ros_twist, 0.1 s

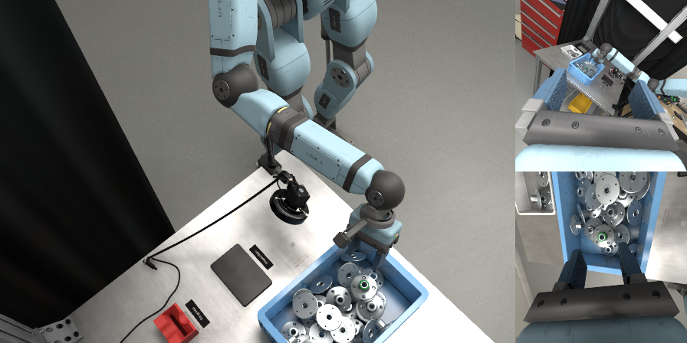R 679 -487 204, 24 -37 -90, -97 -18 -18, 50. L 538 65 498, 39 -92 -7, -86 -39 34, 94. Camera 847 -859 1257, -40 28 -88, 65 76 -5

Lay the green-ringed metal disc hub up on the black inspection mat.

right_twist: {linear: {x: 0.059, y: -0.002, z: -0.107}, angular: {x: 0.02, y: 0.38, z: -0.24}}
right_gripper: {position: 0.050}
left_twist: {linear: {x: 0.000, y: 0.000, z: 0.000}, angular: {x: 0.00, y: 0.00, z: 0.00}}
left_gripper: {position: 0.094}
